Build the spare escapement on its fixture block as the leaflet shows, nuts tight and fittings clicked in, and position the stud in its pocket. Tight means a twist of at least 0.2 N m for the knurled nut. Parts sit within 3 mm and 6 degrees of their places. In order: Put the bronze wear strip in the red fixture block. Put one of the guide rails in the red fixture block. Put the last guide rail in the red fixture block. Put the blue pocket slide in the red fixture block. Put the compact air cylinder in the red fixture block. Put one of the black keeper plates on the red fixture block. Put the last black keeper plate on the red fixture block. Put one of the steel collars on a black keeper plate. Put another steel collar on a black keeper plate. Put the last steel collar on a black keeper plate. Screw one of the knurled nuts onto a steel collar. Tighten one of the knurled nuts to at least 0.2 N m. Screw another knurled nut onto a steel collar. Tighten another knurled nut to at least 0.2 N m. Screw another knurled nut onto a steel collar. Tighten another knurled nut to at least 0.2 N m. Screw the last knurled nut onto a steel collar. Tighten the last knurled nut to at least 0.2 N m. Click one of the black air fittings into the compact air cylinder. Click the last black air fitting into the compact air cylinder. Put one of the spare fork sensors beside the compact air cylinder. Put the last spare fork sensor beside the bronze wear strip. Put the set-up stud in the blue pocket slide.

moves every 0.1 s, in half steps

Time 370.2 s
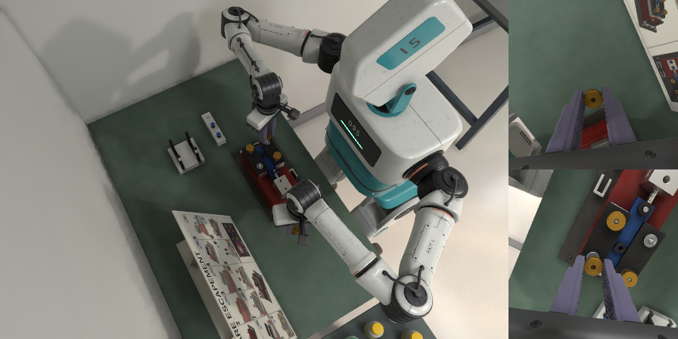C565 R500790411502600501435502424025e479739480 L522788331499600501401500484025e571725277

R500502500
R500504500
R500506500
R500506500
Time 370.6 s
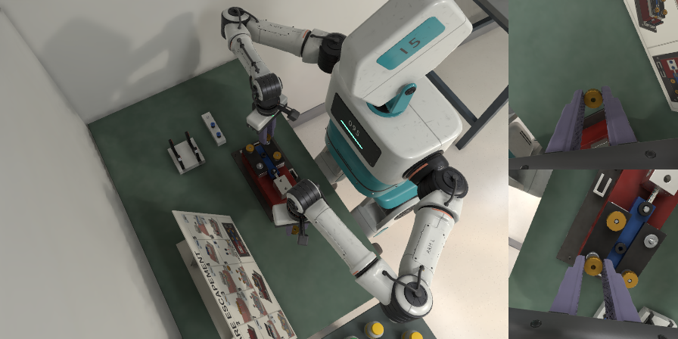C565 R500791411502600501435502424025e479739480 L522788331499600501401500484025e571725277

R502506501
R502506501
R500506500
R498504499
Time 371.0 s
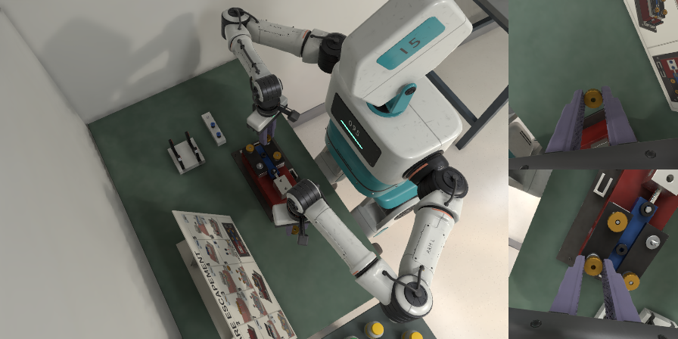C565 R500793411502600501435502424025e479740480 L522788331499600501401500484025e571725277

R500504500
hold
R500502500
hold
hold
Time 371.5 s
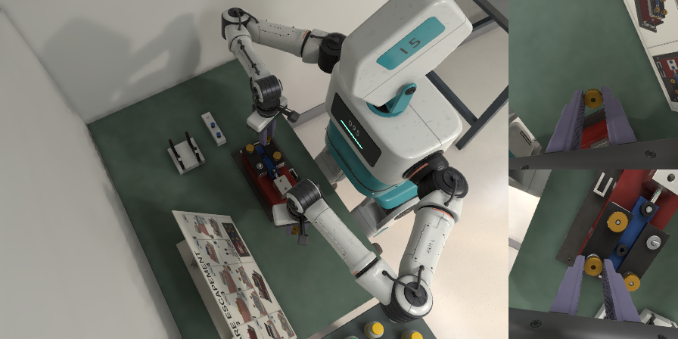C565 R500793411502600501435502424025e479740480 L522788331499600501401500484025e571725277

hold
R500500500
R502502501
R502504501500498500500
R500504500
R500504500
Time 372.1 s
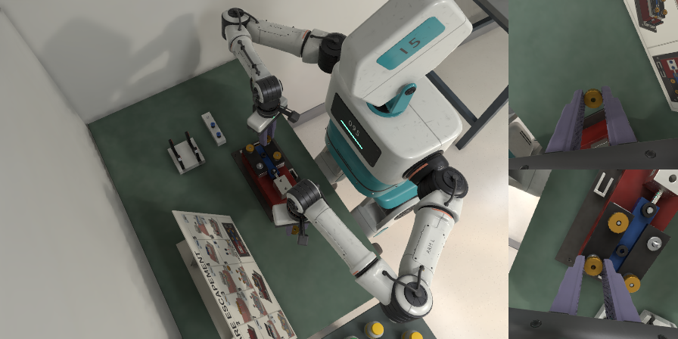C565 R500794411502600501436502423025e479741480 L522788331499600501401500484025e571725277

R500504500
hold
R502502501
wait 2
R502502501500516500500
